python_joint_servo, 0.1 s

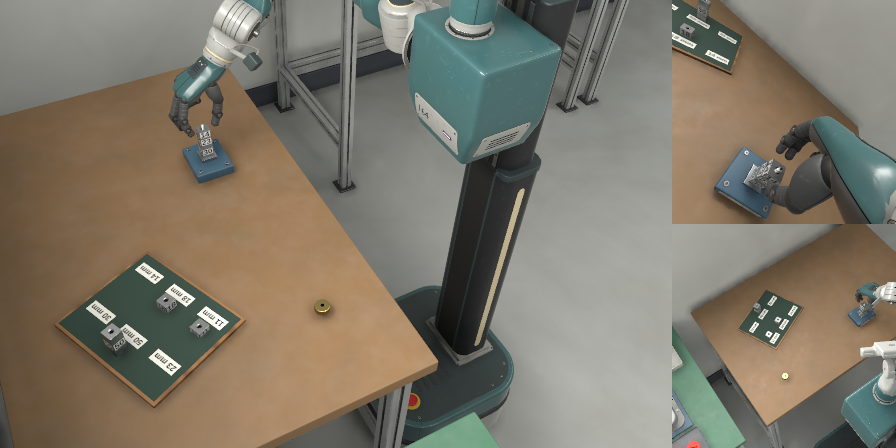R joints 76 90 -78 130 -116 59 -136, 446 -302 109, 1 0 -100, 100 5 1, 39, tips 16 19 124, 24 74 126, 6 73 126, -10 41 59, -22 41 53. Torso joints 672. Base. Camera 720 776 975, -33 -60 -73, -89 47 1
arm.servo_j([1.323, 1.576, -1.354, 2.261, -2.027, 1.036, -2.379])
arm.gripper.move(0.039)
arm.move_thumb(0.016, 0.019, 0.124)
arm.move_index(0.024, 0.074, 0.126)
arm.move_middle(0.006, 0.073, 0.126)
arm.move_ring(-0.010, 0.041, 0.059)
arm.move_little(-0.022, 0.041, 0.053)
torso.move(0.672)
base.move(0.000, 0.000, 0.000)

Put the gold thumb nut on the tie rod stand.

arm.servo_j([1.343, 1.513, -1.318, 2.314, -2.042, 1.134, -2.292])
arm.gripper.move(0.053)
arm.move_thumb(0.015, 0.013, 0.124)
arm.move_index(0.024, 0.081, 0.126)
arm.move_middle(0.006, 0.081, 0.126)
arm.move_ring(-0.010, 0.040, 0.064)
arm.move_little(-0.022, 0.040, 0.056)
